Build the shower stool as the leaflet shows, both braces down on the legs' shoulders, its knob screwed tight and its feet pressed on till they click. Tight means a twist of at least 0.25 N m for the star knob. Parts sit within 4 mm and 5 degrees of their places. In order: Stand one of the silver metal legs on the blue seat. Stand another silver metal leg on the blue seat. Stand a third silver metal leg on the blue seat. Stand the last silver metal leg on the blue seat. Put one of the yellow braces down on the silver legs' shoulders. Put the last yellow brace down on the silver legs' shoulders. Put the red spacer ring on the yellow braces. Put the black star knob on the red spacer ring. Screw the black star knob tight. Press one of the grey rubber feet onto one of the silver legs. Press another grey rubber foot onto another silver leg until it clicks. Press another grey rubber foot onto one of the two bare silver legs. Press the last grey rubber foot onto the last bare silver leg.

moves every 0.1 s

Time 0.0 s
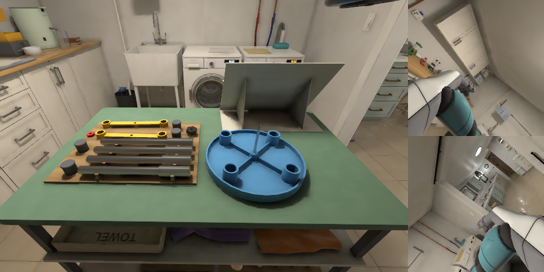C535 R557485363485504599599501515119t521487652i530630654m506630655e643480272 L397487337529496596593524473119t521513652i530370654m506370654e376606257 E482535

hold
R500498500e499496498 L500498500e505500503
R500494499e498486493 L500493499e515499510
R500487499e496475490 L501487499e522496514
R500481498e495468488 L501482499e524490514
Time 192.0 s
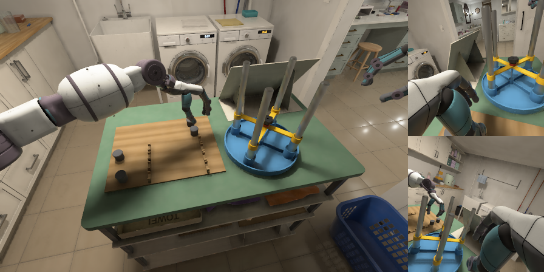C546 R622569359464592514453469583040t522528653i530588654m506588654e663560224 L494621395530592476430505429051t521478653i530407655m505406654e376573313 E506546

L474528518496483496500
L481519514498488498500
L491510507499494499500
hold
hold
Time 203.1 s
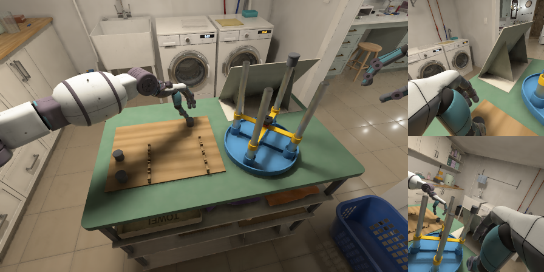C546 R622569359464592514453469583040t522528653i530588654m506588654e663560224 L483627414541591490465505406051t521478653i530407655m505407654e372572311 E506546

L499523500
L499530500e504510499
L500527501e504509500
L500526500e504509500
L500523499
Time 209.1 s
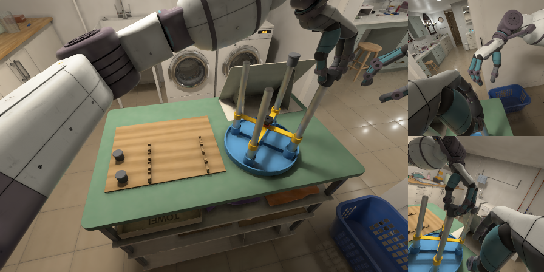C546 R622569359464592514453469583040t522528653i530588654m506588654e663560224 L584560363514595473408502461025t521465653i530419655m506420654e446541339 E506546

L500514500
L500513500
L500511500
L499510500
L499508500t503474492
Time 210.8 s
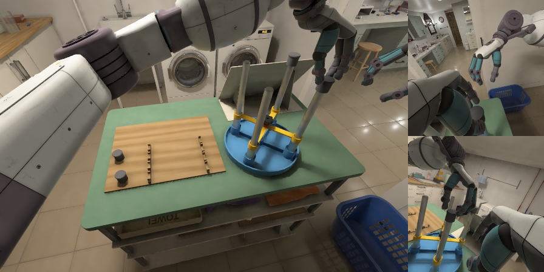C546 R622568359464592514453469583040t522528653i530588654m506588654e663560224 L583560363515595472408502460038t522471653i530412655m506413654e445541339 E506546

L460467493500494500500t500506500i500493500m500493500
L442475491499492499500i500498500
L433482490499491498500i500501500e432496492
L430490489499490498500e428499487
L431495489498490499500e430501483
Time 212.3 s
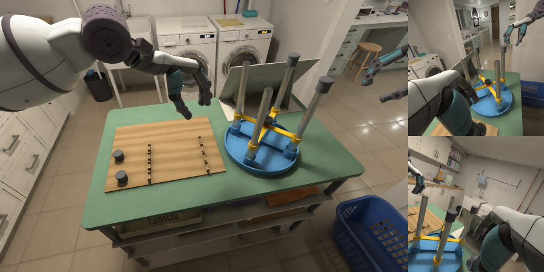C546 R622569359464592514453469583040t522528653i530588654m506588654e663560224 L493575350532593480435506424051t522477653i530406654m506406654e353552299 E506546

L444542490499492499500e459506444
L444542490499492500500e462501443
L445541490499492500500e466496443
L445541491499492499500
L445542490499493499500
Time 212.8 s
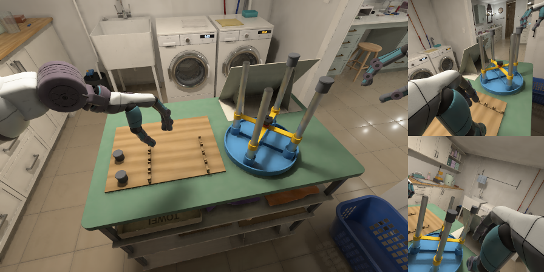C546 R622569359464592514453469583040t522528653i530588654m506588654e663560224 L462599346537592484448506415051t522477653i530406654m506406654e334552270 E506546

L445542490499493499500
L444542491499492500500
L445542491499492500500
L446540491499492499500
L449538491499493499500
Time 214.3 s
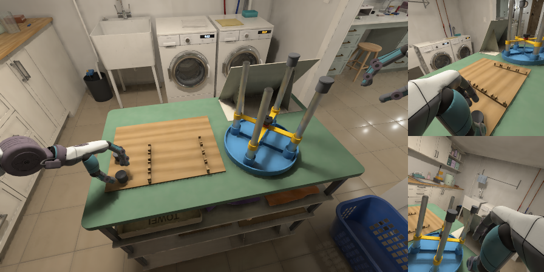C546 R622569359464592514453469583040t522528653i530588654m506588654e663560224 L423637340541591490465505406051t522477653i530406654m506406654e323542241 E506546

L500526500
L500522499
L499513499
hold
hold
Lt500498500i500501500m500502500
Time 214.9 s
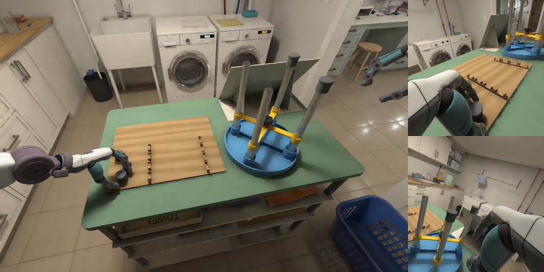C546 R622569359464592514453469583040t522528653i530588654m506588654e663560224 L422644340541591490465505406051t522477653i530406654m506406654e324546243 E506546

Lt500495500i500505500m500505500
Lt500492500i500508500m500508500
Lt500490500i500510500m500510500
Lt500490500i500510500m500511500
Lt500491500i500506500m500505500
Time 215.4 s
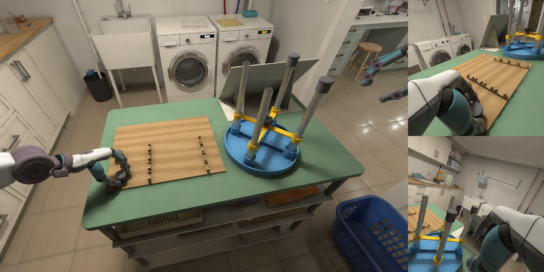C546 R622569359464592514453469583040t522528653i530588654m506588654e663560224 L422644340541591490465505406029t522467654i530417655m506419655e324546243 E506546

Lt500501500i499500500m500500499
Lt500492497i500505498m500502498
Lt501482495i500512497m500506498
Lt502475492i500516495m500508497
Lt502479494i499513496m501507498
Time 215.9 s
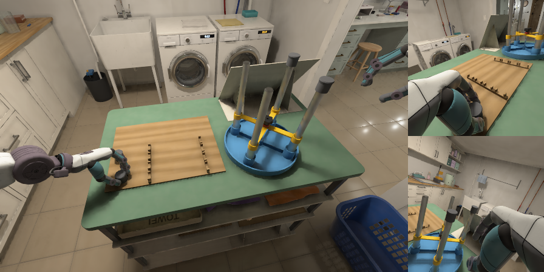C546 R622569359464592514453469583040t522528653i530588654m506588654e663560224 L422644340541591490465505406026t522465653i530419654m505419654e324546243 E506546

L500496500t501484496i499511497
L500491500
L500483500
L501478500
L500477500
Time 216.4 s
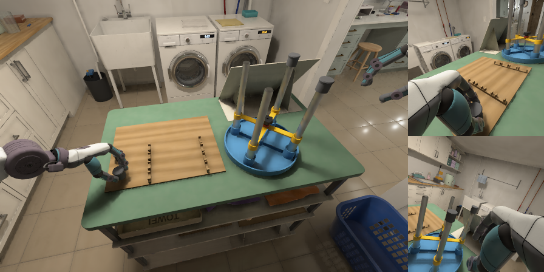C546 R622569359464592514453469583040t522528653i530588654m506588654e663560224 L423637340541591490465505406027t522466653i530419654m506419654e324543242 E506546

L500481500
L500489500
hold
L500499500
hold
hold
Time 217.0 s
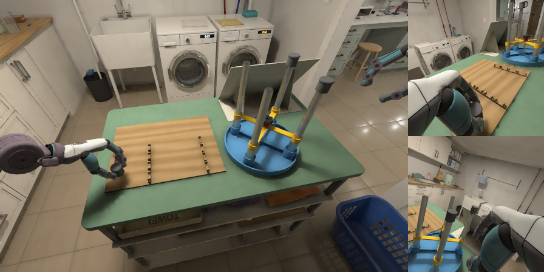C546 R622569359464592514453469583040t522528653i530588654m506588654e663560224 L423633340541591490465505406027t522466653i530419654m506419654e323541240 E506546

hold
L504488502500501500500
L510475506
L524464514500503501500t502482495i500512497
L538461520500505501500t502483495i500511497
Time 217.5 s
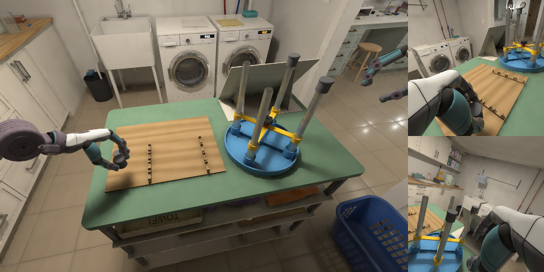C546 R622569359464592514453469583040t522528653i530588654m506588654e663560225 L429622344540591489463505407027t522466653i530419654m506419654e324542242 E506546

L548458525501507501500t502482495e509519539
L549458527501507502500m500507498e513517547
L550456528501507502500t502480494i499513496
L551456528501507501500t501483496i499511497m500506498
L550457527501507501500t502481495i499512497m500507498
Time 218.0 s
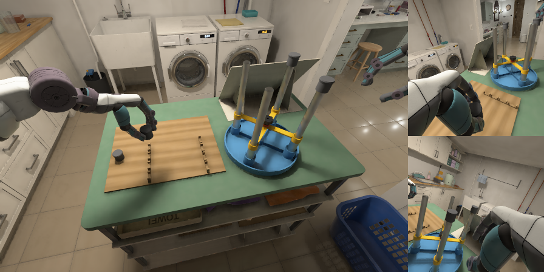C546 R622568359464592514453469583040t522528653i530588654m506588654e663560224 L454600356536592485451505413026t522466653i530419654m506419654e331550265 E506546

L550457527501507501500t501484496i499511497m500506498
L550458527501507501500
L551460528502507501500e537500558
L553463528502507501500e542496558
L554463528501507501500e545494556
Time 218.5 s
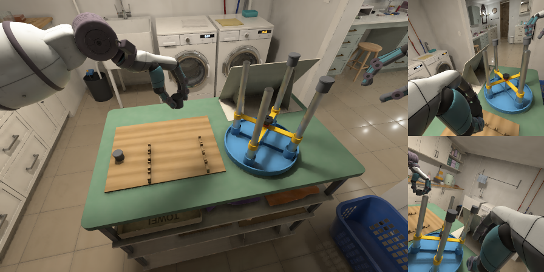C546 R622569359464592514453469583040t522528653i530588654m506588654e663560224 L481580370532593482440505420026t522466653i530419654m505419654e349553295 E506546

L554466529501507502500e549493554
L555467530502507502500e552490551
L556468530502507501500t501482495e556488548
L556469530502507501500t501480494i500513496m501507497e558486544
L556471530502508501500t502477493i500515495m501508497e561484540
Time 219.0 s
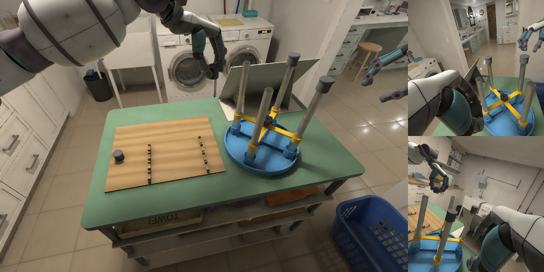C546 R622569359464592514453469583040t522528653i530588654m506588654e663560224 L506564383527594480431504428026t522465653i530419654m505419654e377547320 E506546

L556472530502508502500t502476492m501509497e563482536
L554473529502507501500t502476493i499515496e563481531
L550477526501506501500
L536491520502504501500
L522506512502502501500
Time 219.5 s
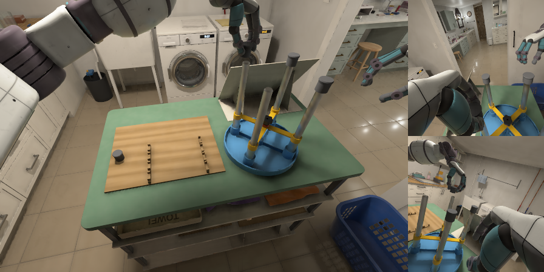C546 R622569359464592514453469583040t522528653i530588654m506588654e663560224 L532553396521595478422503437026t522465653i530419654m506419654e408540334 E506546

L508509506501501500500
Lt501479494i499513496m500508497
L498500501t501484496i500510497m500506498
hold
hold
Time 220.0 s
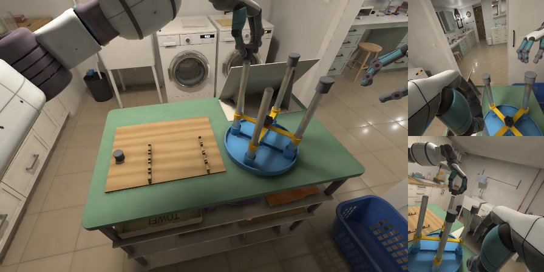C546 R622569359464592514453469583040t522528653i530588654m506588654e663560224 L535555397521595478422503438026t522466653i530419654m505419654e411541335 E506546

hold
L501505499499500498500
L501509499498500497500
L500514499
L500514500
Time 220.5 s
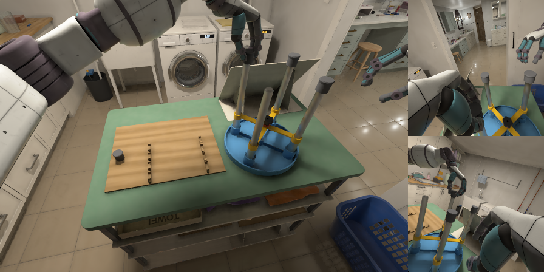C546 R622569359464592514453469583040t522528653i530588654m506588654e663560224 L535559397524594477422504438026t522466653i531420654m505419654e410544335 E506546

L501515500
L501514500
L500512500e497504499
L500510500e497502499
L500509500
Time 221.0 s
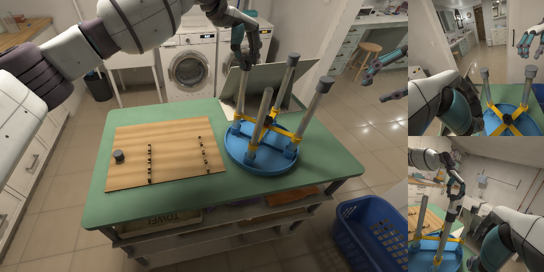C546 R622569359464592514453469583040t522528653i530588654m506588654e663560224 L535565397524594477422504438026t522466653i531420654m505419654e409547334 E506546

L500508500
L500508500t501481495i499511497m501507498
Lt501479493i499513496m501508497
Lt501476493i499514496m501509497
hold
Lt501482495i499511497m501507498
Lt500494498i500504499m500502499
L501505501t500501500i500499500m499500500
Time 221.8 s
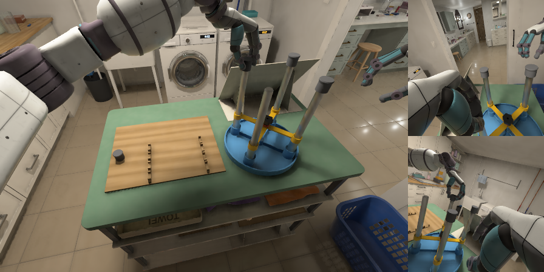C546 R622569359464592514453469583040t522528653i530588654m506588654e663560224 L535566397524594477422505438026t522465653i531420654m506419654e409547334 E506546

L501504501m500499500
L500502501t500501500i500499500
L500499500i500499500m500499500
L500495500t499502500i500497500m500497500
L500483500t499507500i500492500m500493500
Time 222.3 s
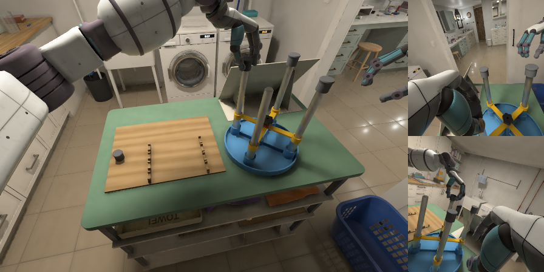C546 R622569359464592514453469583040t522528653i530588654m506588654e663560224 L535565397524594477422504438032t523469653i531417654m505416654e409547334 E506546

L496472501t498511500i499490500m500490500
L480470504500497499500t499508500
L460479507499494499500e471490491
L443490510499492499500e458495485
L436501509499492499500e454503481
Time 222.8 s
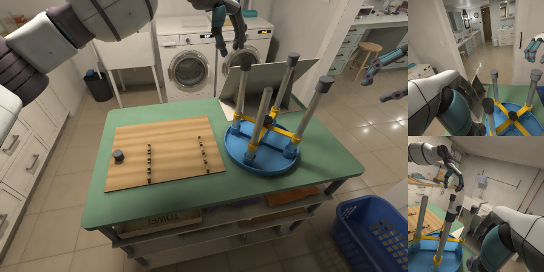C546 R622569359464592514453469583040t522528653i530588654m506588654e663560224 L521554400526594478426505433050t521478653i530408654m505407654e399542331 E506546

L434514505499492498500e451512477
L437521498499492498500e449515473
L440527491499493499500e449516469
L444531486499493500500e451516466
L446535482499494499500e453515463
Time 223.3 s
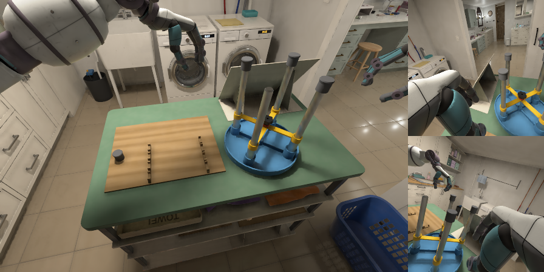C546 R622569359464592514453469583040t522528653i530588654m506588654e663560224 L487567398532593482438506422050t521478653i530408654m505407654e373549317 E506546

L448538479498494499500
L450540478498494499500
L452541477499494499500
L452540477499494499500
L451540477499494499500e464503454
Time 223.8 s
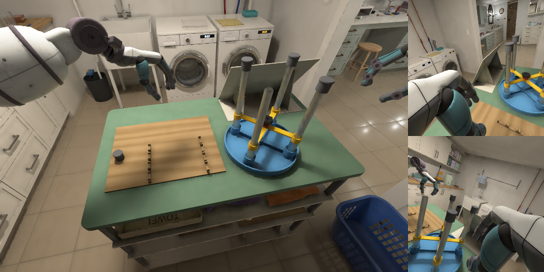C546 R622569359464592514453469583040t522528653i530588654m506588654e663560224 L462587387536592484447506416050t521478653i530408654m505407654e350557295 E506546

L451540477499494499500
L451540476499495499500
L452540476498495500500
L452541477498494500500
L452541477499494499500
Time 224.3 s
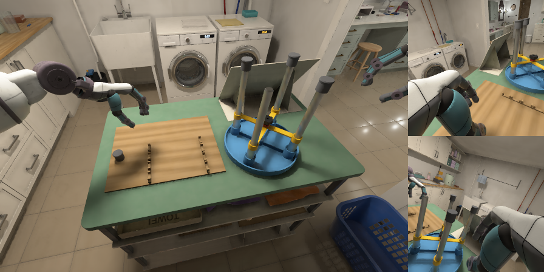C546 R622569359464592514453469583040t522528653i530588654m506588654e663560224 L437608376538591487456505410050t521478653i530408654m505407654e335556272 E506546

L452540476499494499500
L453538477499494499500
L455536479499495499500
L463531483499496500500
L473523487500497500500
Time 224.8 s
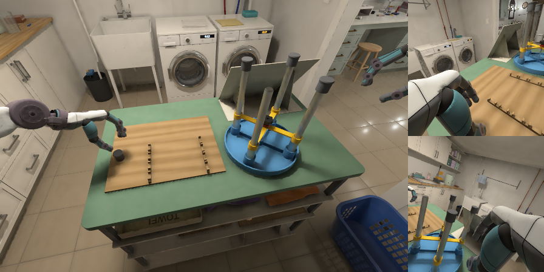C546 R622569359464592514453469583040t522528653i530588654m506588654e663560224 L415626366541591489464505407051t521478653i530408654m505407654e327550253 E506546

L486512493500498500500
hold
L500500500
hold
L500502500
L500511500
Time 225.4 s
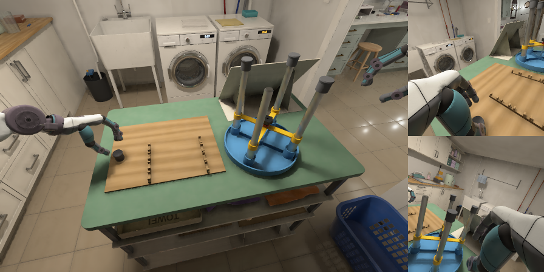C546 R622569359464592514453469583040t522528653i530588654m506588654e663560224 L412628365541591490465505406051t521478653i530408654m505407654e326549251 E506546

L500522500
L500529500
L500529500
L500526501e503507508
L500522500
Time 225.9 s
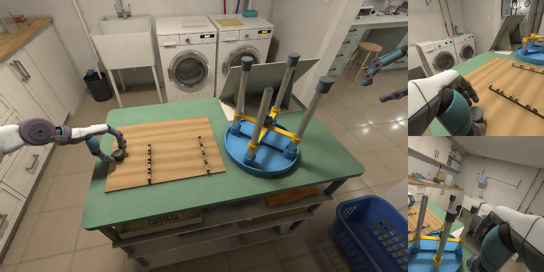C546 R622569359464592514453469583040t522528653i530588654m506588654e663560224 L413641365541591489465505406051t521478653i530408654m505407654e327553253 E506546

L499512500
L500505499
hold
Lt500499500m501501500
Lt500495500i500504500m501505500
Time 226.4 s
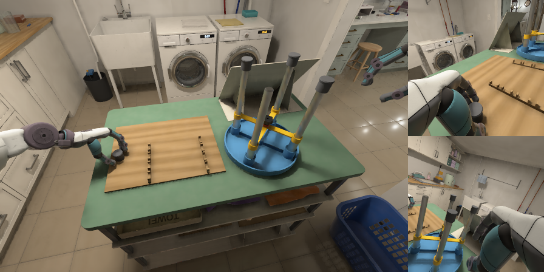C546 R622568359464592514453469583040t522528653i530588654m506588654e663560224 L412644365541591490465505406050t521477653i530408654m506407654e328554254 E506546

Lt500492500i500507500m500508500
Lt500490500i500510500m500510500
Lt500490500i500511500m500510500
Lt500491500i500509500m500504500
Lt500503500i500499500
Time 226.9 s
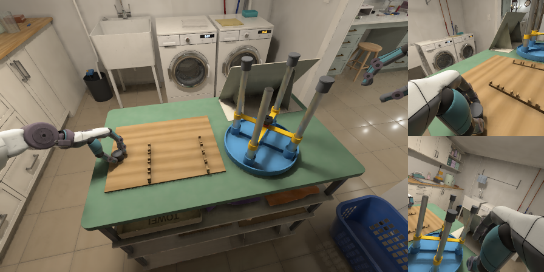C546 R622568359464592514453469583040t522528653i530588654m506588654e663560224 L412644365541591490465505406028t521467653i530419655m506418654e328554254 E506546

Lt501494498i500504498m500502499
Lt502484496i500510497m500505498
Lt502475493i500515495m500508497
Lt502477494
L500496500t502477493i499516495m501509497
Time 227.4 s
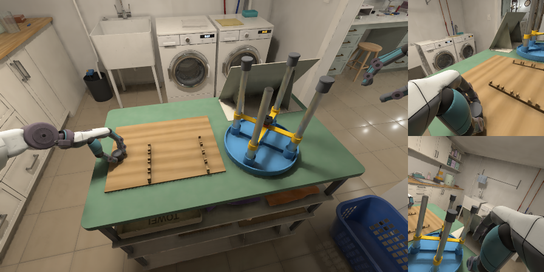C546 R622568359464592514453469583040t522528653i530588654m506588654e663560224 L412644365541591490465505406025t521465653i530420654m506419654e328554254 E506546

L500491500i499515496
L500483500
L500478500
L500477500
L500480500
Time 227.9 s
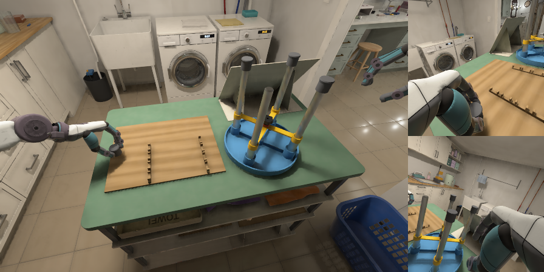C546 R622568359464592514453469583040t522528653i530588654m506588654e663560224 L412636365541591490465505406025t521465653i530420654m506419654e327551252 E506546

L500489500
hold
L500500500
hold
L501498500
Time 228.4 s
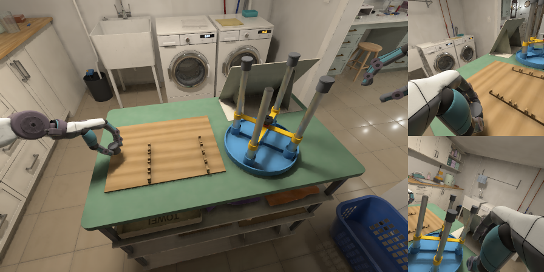C546 R622568359464592514453469583040t522528653i530588654m506588654e663560224 L412633365541591490465505406025t521465653i530420654m506419654e326550252 E506546

L504488500
L510477500500501500500
L526470499500502500500
L542469498500503500500
L553468498500504501500
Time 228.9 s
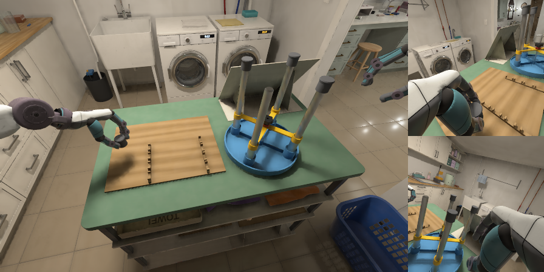C546 R622568359464592514453469583040t522528653i530588654m506588654e663560224 L425620364541591489463505407025t521465653i530420654m506419654e327550254 E506546

L557467498500504501500e508506524
L557466498500504500500
L557466498501504500500
L557467497501505500500
L557466497501505500500
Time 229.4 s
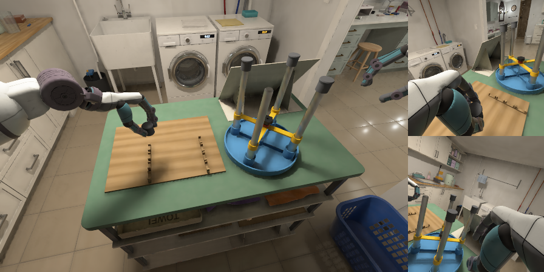C546 R622569359464592514453469583040t522528653i530588654m506588654e663560224 L454603362539591487455506411025t521465653i530420654m506419654e333555268 E506546

L557466498500506501500e521506542
L557467498500507501500e525504545
L558466498501508501500e529503547
L557466498501509501500e532502547
L557466498501511501500e537500549
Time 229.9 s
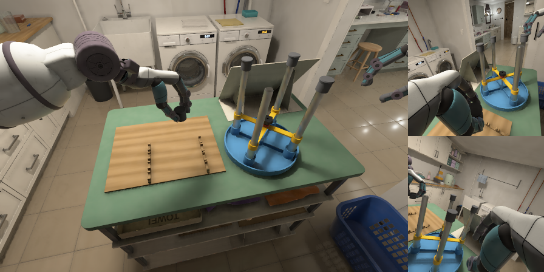C546 R622569359464592514453469583040t522528653i530588654m506588654e663560224 L483586360534592482444505418025t521465653i530420654m506419654e347557291 E506546

L557465498501513501500e541497549
L558466498502514501500e544494548
L558466498502514501500e547491546
L557467498502515502500e551489545
L557466498501516502500e553486542
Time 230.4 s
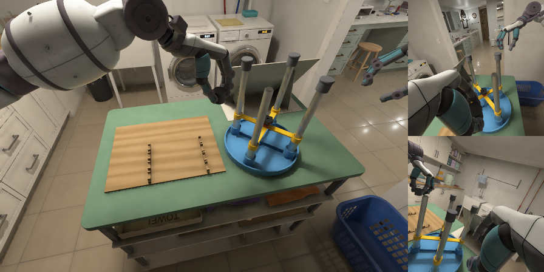C546 R622569359464592514453469583040t522528653i530588654m506588654e663560224 L509570358527594478426506433025t521465653i530420654m506419654e371553315 E506546

L558466497501516502500
L558466498502515502500
L555469497502515501500
L549473498502513501500
L536488498501510501500e537490515
